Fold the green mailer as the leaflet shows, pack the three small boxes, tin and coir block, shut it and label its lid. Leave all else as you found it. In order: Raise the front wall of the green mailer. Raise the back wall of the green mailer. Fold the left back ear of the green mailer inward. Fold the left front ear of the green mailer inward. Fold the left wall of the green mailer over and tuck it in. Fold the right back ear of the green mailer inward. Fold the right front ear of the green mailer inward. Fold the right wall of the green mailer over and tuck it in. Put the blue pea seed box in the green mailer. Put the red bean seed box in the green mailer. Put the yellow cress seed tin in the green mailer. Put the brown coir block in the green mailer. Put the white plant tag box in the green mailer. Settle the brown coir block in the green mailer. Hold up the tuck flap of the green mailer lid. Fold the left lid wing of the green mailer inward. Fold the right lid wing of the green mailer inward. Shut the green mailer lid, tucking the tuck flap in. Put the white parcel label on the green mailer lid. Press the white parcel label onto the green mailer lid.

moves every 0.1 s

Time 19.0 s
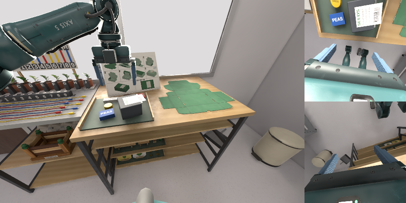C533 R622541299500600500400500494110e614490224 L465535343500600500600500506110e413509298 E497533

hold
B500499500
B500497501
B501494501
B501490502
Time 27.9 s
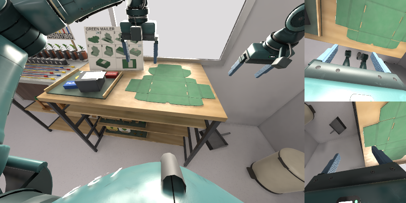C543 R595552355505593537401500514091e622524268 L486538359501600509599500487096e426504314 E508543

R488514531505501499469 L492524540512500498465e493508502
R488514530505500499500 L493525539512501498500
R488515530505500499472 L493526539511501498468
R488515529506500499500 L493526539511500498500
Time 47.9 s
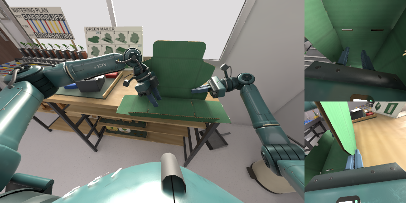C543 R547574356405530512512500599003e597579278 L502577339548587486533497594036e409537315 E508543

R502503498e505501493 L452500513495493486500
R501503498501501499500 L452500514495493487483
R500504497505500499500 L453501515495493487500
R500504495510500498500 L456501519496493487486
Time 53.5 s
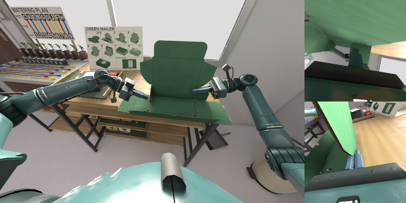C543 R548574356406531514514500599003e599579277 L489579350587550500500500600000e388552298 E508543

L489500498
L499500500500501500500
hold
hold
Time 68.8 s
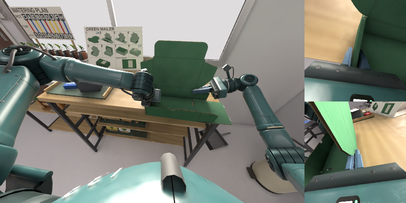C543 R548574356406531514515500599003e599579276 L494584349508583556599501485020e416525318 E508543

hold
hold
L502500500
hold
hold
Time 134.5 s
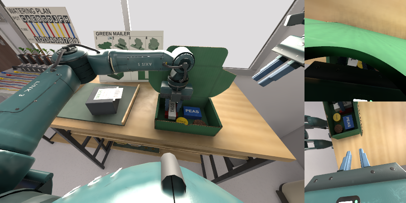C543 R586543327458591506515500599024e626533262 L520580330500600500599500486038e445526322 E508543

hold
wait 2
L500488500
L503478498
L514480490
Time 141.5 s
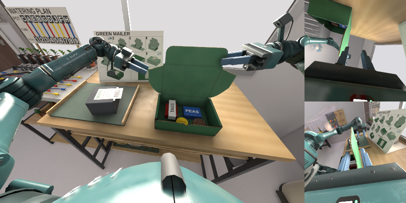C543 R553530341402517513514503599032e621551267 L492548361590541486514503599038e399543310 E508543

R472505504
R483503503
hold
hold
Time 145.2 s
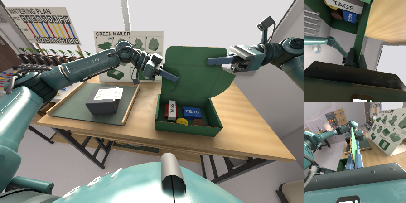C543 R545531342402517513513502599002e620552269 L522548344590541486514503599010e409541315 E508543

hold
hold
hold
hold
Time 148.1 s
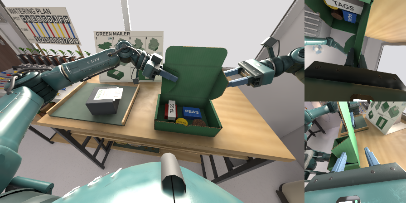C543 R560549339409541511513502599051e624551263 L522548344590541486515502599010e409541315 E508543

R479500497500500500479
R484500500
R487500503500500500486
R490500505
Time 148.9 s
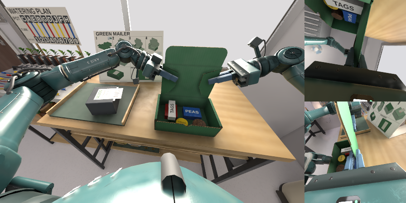C543 R551549339409540510512502599007e622552265 L522548344590541485515502599010e409541315 E508543

R499500502500500500514
R498500500
R501499498500501500516
R518494497
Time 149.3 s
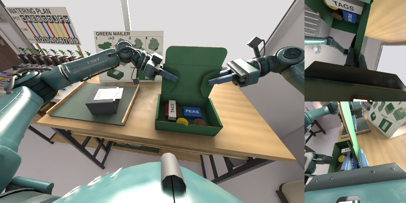C543 R551549339409540510512502599023e622552265 L522548344590541487514502599010e409541315 E508543

R534487498
R541482500499500500500
R536482504496500500510
R523486513488501502500
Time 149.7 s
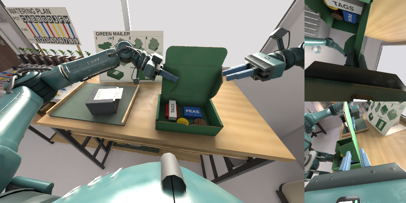C543 R567543340409540510513505599032e623548264 L522548344590541487514502599010e409541315 E508543

R511490522480501504514
R503493526476500505500
R498493526475501505517
R490492522475501505500
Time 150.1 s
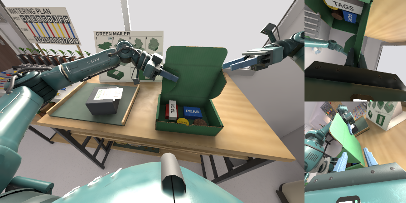C543 R569539350406535498512537592055e614543280 L523548344590541487514502599010e409541315 E508543

R483492518475501505517
R476492512475501505500
R472494507476501504517e484497513
R471494503479501504500e490500509
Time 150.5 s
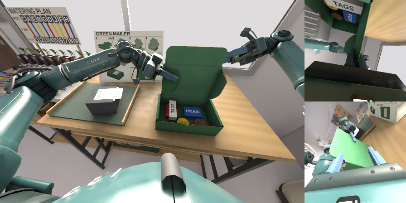C543 R560536355404526488509569572080e604540290 L523548344590541487514502599010e409541315 E508543

R472495502483501503508e493503504
R473496502490500502500
R476497502497500501500
R486498501
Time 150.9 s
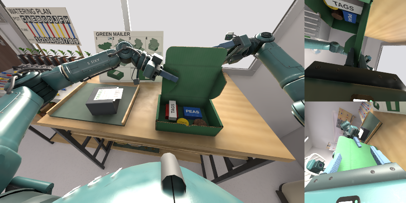C543 R548534356403520484507580559088e601542292 L523549344590541487514502599010e409541315 E508543

hold
R500500500
hold
R500500498
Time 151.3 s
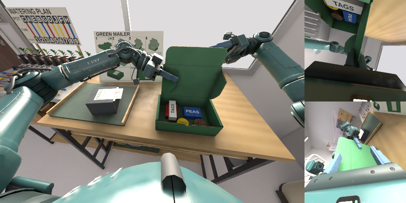C543 R547534356403520484507580560088e601542292 L522549344590541487514502599010e409541315 E508543

R498499488
R496499477500499500500
R496501471
R496505471
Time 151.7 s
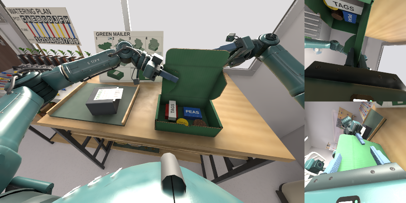C543 R546534346403520485507580559088e608546285 L523549343590541485516501599010e409541315 E508543

R496511473
R497518477
R498525485e510510486
R499529493499499499496
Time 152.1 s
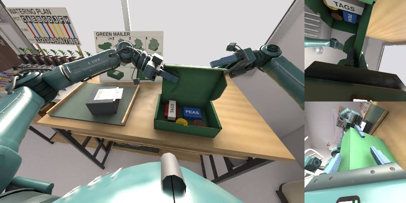C543 R545541339403519484507581559089e614551277 L523549343590541485516501599010e409541316 E508543

R500526499495499500500 L499499504
R500521502491499500500
R500514502493499500500
R500508501496499500500
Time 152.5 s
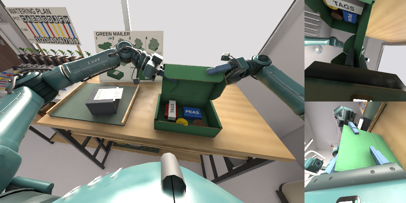C543 R545547339403516482505586550085e614554277 L522548343590541485515502599010e409541315 E508543

hold
R500504501500500499500
hold
hold
L500499501500499500514
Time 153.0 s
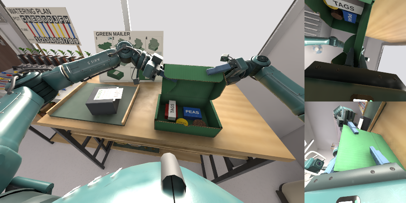C543 R545547339403516481505587549085e614554277 L522548343590541485515502599010e409541315 E508543

L496499500500499500510
L481496501
R500504500501500499500 L465492505500499500506
R500504497504501499500 L457487509
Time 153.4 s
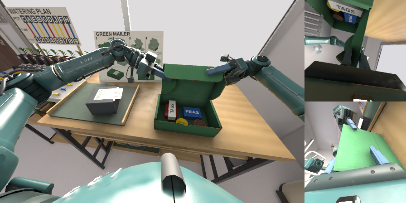C543 R545548339403516481505587550085e614554277 L515546344590541486514502599025e404541313 E508543

R500504494508501498500 L458484510500500501500
R499505489512502497500 L456485506501500503500
R499506486515502497500 L453486500501500506500e476486483
R499506486517501498500 L451487492502501509500e475483481
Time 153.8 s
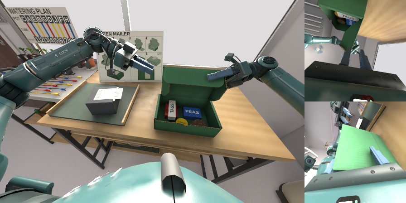C543 R544549334403522487509578562085e618555271 L495540347589545487513501599026e393538306 E508543

R499507488517501497500 L450489486502501511500
R499508488517500497500 L451491480502501511500
R499509488517500497500 L454491476502501511500
R499510489517500497500 L461493477502501510500
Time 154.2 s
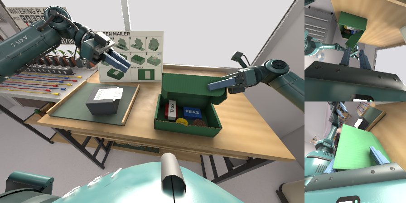C543 R543551328404527494512559580085e622555263 L474535338580558489514500599026e382533295 E508543

R499511490517500496500 L470495481501501508500
R500511491517499496500 L484498489
R500512491516499497500 L495499496
R500513492516500497500
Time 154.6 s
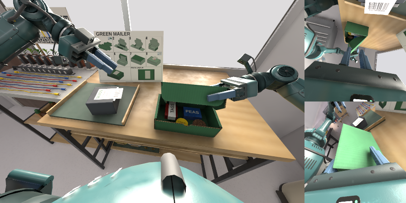C543 R543554324405531502513537592085e625556256 L465534333576564489515500599026e378531290 E508543

R500514492517500496500
R500514493517500496500
R500514494516500497500
R500515495516500497500e505497485
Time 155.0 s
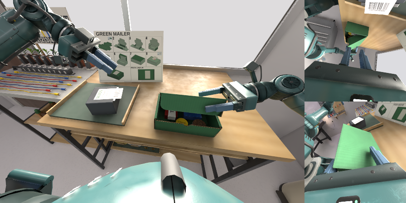C543 R542559320406533510515512598085e627557249 L465534333576564488515500599026e378531290 E508543

R500515496516500496500
R501516496516500496500
R501515496514500497510
R501511496505500498500
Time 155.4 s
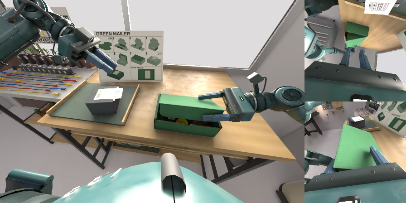C543 R542564318407533518515487598086e629555242 L465534333576564488515500599026e379531290 E508543

R501507495496500499517
R501505495490500500500
R500505494488500501500
R500507494486500501500
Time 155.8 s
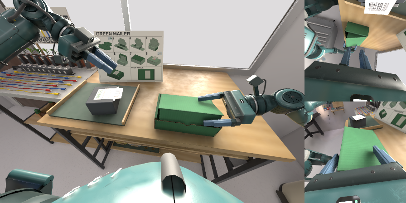C543 R541565315407533515515496599103e630555241 L465534333576564488515500599026e379531290 E508543

R500505498486500501489
R500505501488500501500
R501504503491500501479
R502504505
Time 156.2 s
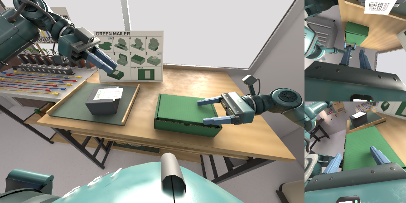C543 R541566315406533510515511598084e629556243 L465534333576564488515500599026e378531290 E508543

R502503507498500500486
R501503508500500500500
R501503507501500499500
R501504504504500498500
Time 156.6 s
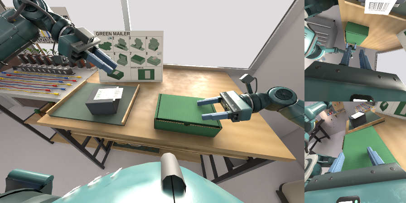C543 R542567317406533510515511598070e628557246 L465534333576564488515500599026e378531290 E508543

R501505502508500498500
R501505501510500498500
R501504501510500498500
R501495501506500499500
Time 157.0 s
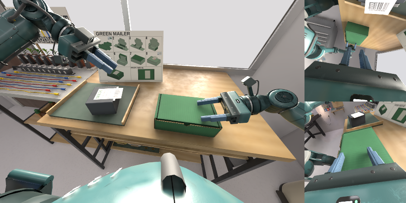C543 R542568318407534515515497599070e628557244 L465534333576564488515500599026e378531290 E508543

R500485501
R500483500
R500487500
R500493500
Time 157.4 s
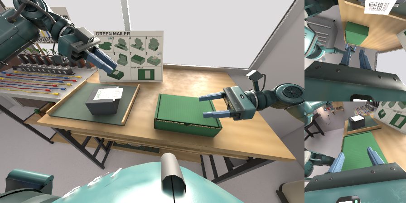C543 R542562318407534515515496599070e629555244 L465534333576564488515500599026e378531290 E508543

hold
hold
R484485506505498499494 L499496502501500501496
R467470512511495499488 L497491505501500501493
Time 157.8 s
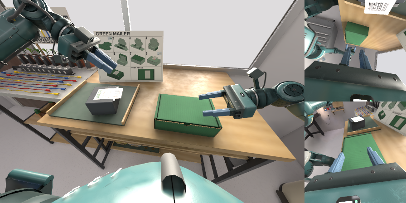C543 R539559319407534515514493599066e628556247 L465533333576565489515500599026e379531290 E508543

R458468515519491498500 L496488506500500501500
R455475516527487497494 L496488506500501501497
R452483517531485498500e470509550 L497488505
R450491518532484498494e466509547 L496489505500500501496
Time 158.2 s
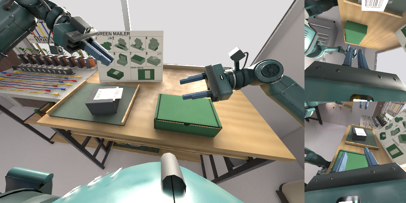C543 R520548326406532510495458590052e617560268 L464528336575565488516500599016e381529293 E508543

R449497519532484499500e461509544 L496489505
R449500519532485500494 L496488506500500501497
R449500519532485501500 L496489506
R448501518532485501494 L497490505500500501500
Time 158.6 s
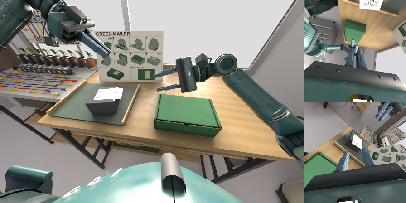C543 R497547333405530502477421557040e599564286 L462523338574566488516500599008e383527295 E508543

R448501518532485501500 L498494503
R449502518531485502496
R451509518527487502500 L500500500
R456519516522489502500
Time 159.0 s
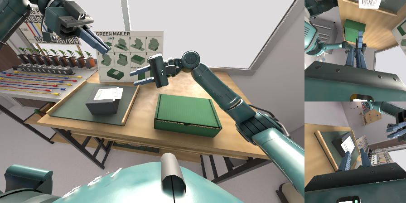C543 R475549341404528494471405511030e577565297 L461521339573567488516500599008e384526296 E508543

R469534511513494502500
R483545506
R492543502
R501501502500500500500 L501501502
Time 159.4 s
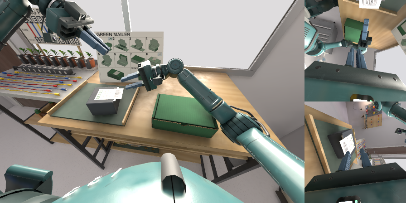C543 R467555344404527492473404496030e569568299 L461522339573567488516500599008e384526296 E508543

hold
hold
hold
L501500502
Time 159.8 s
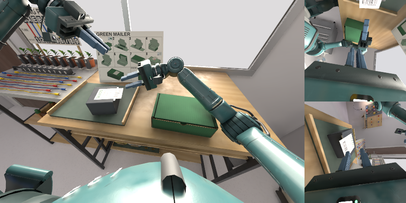C543 R467555344404528492473404495030e569568299 L461521339573567488516500599008e384526296 E508543

R500501502500500500500
Re503496501
hold
Re506494501
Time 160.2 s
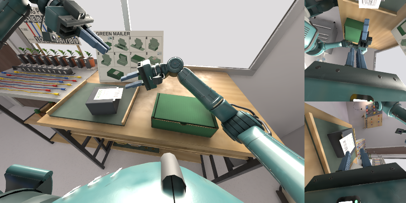C543 R467555344404528492473404495030e569567299 L461521339573567488516500599008e384526296 E508543

hold
R501500500
hold
hold
hold
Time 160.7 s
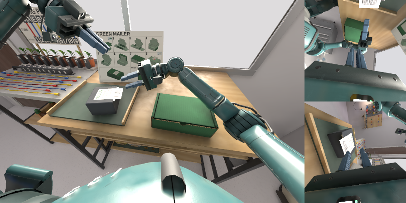C543 R467555344404528492473404495030e570565299 L461521339573567488516500599008e384526296 E508543

R500500500e507489503
Re514479505
Re514476505
R500500500e512476504
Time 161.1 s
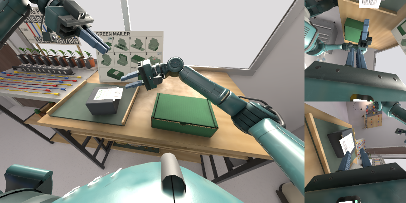C543 R467555344404528492473404495030e575559301 L461521339573567488516500599008e384526296 E508543

R500499500e510476504
Re508475504
Re506482502
hold
